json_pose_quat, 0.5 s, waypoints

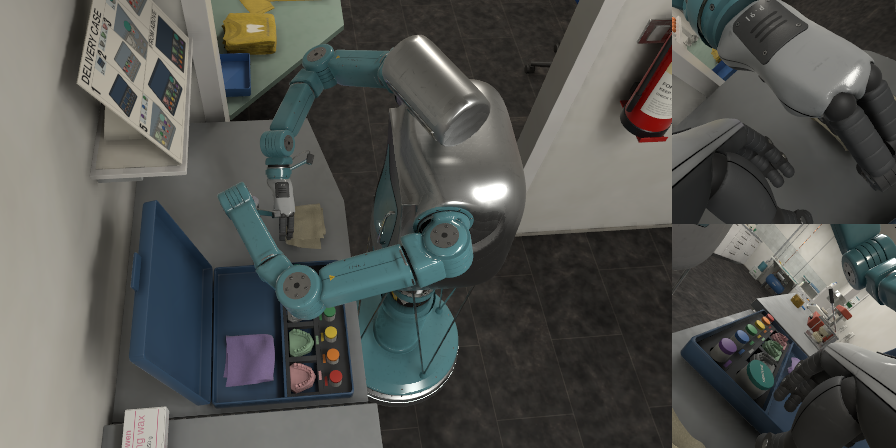R 374 -9 107, 4 25 -97, -7 97 25, 36, tips 15 21 124, 21 73 125, 4 72 125. L 454 -6 107, -6 25 -97, -4 97 25, 36, tips 15 -21 124, 21 -72 125, 4 -72 125. Base. Camera 337 839 1454, -6 -54 -84, -100 5 4
{"right": {"position": [0.374, -0.009, 0.107], "rotation": [0.025, -0.033, 0.991, 0.126], "gripper": 0.036, "thumb": [0.015, 0.021, 0.124], "index": [0.021, 0.073, 0.125], "middle": [0.004, 0.072, 0.125]}, "left": {"position": [0.454, -0.006, 0.107], "rotation": [0.029, 0.026, -0.991, -0.125], "gripper": 0.036, "thumb": [0.015, -0.021, 0.124], "index": [0.021, -0.072, 0.125], "middle": [0.004, -0.072, 0.125]}, "base": [0.000, 0.000, 0.000]}

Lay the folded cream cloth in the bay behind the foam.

{"right": {"position": [0.292, -0.126, 0.069], "rotation": [0.026, -0.071, 0.997, 0.002], "thumb": [0.015, 0.021, 0.125], "index": [0.021, 0.073, 0.126]}, "left": {"position": [0.369, -0.115, 0.069], "rotation": [0.025, 0.072, -0.997, 0.001], "gripper": 0.037}}
